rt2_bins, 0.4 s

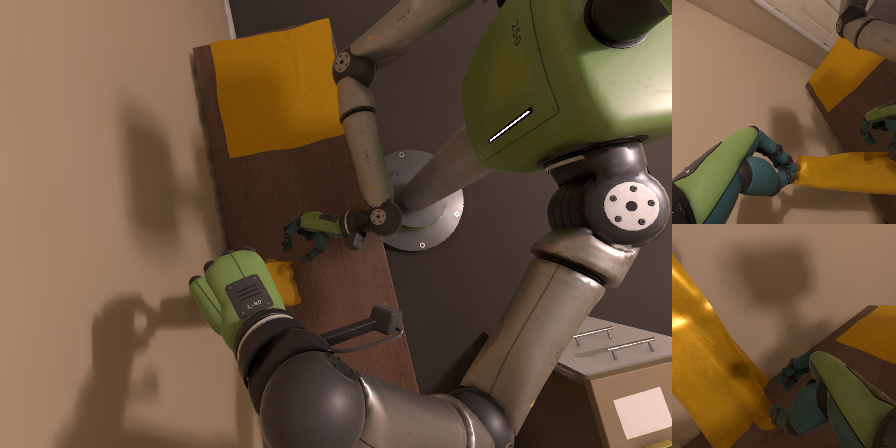R 521 199 156, 62 54 -57, 66 -75 1, 29, tips 15 25 124, 24 69 125, 6 69 125, -9 40 66, -21 39 59. L 563 245 469, 45 12 -88, -24 97 0, 0, tips 16 -41 125, 25 -49 125, 8 -50 126, -10 -43 56, -22 -42 51. Camera 427 224 885, -1 -10 -100, -99 17 -1

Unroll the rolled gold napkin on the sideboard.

0 138 139 121 128 128 128 196 128 133 127 128 125 128 128 125 127 128 128 128 128 128 128 128 128 128 128 128 128 255 128 128 128 128 128 128 128 128 128 128 128 128 128 128 128
